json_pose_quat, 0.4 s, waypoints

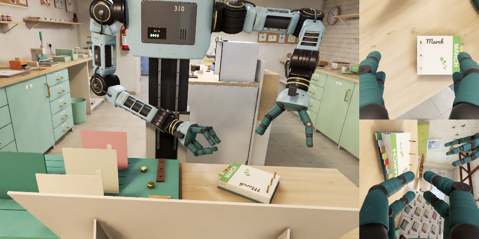R 333 165 97, 60 79 -15, 0 19 98, 12, tips 18 -14 131, 19 14 131, -19 15 131, -19 -14 131. L 426 348 180, 36 -23 -91, -54 -84 0, 112, tips 18 66 131, 19 -66 131, -19 -66 131, -19 66 131. Base. Camera 1062 40 441, -94 2 -33, 0 100 4
{"right": {"position": [0.333, 0.165, 0.097], "rotation": [0.244, 0.201, 0.730, 0.605], "gripper": 0.012, "thumb": [0.018, -0.014, 0.131], "index": [0.019, 0.014, 0.131], "middle": [-0.019, 0.015, 0.131], "ring": [-0.019, -0.014, 0.131]}, "left": {"position": [0.426, 0.348, 0.180], "rotation": [0.062, 0.936, -0.276, 0.208], "gripper": 0.112, "thumb": [0.018, 0.066, 0.131], "index": [0.019, -0.066, 0.131], "middle": [-0.019, -0.066, 0.131], "ring": [-0.019, 0.066, 0.131]}, "base": [0.000, 0.000, 0.000]}

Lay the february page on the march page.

{"right": {"position": [0.361, 0.093, 0.196], "rotation": [0.222, -0.018, 0.812, 0.540], "thumb": [0.019, -0.014, 0.131], "middle": [-0.019, 0.014, 0.131], "ring": [-0.019, -0.013, 0.131]}, "left": {"thumb": [0.018, 0.066, 0.132]}}
